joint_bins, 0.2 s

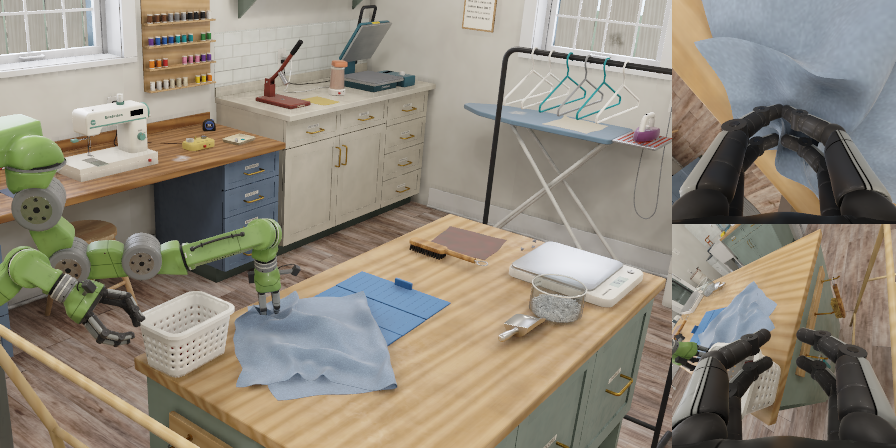R joints -51 -42 94 73 12 -80 158, 444 180 1084, 66 53 -53, 28 -83 -48, 28, tips 19 -22 146, 18 22 147, -18 22 147, -18 -22 147. L joints 52 20 60 25 31 -123 128, 386 671 925, -9 21 -97, 76 -62 -20, 0, tips 18 2 146, 18 -6 147, -18 -11 143, -18 4 142. Torso joints 688. Camera 1706 -711 1924, -58 73 -36, 77 64 5

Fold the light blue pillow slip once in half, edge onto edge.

128 128 128 128 128 128 128 57 128 128 128 128 128 128 128 128 128 128 128 128 135 109 140 142 138 136 118 0 128 128 128 128 128 128 128 128 128 128 128 128 128
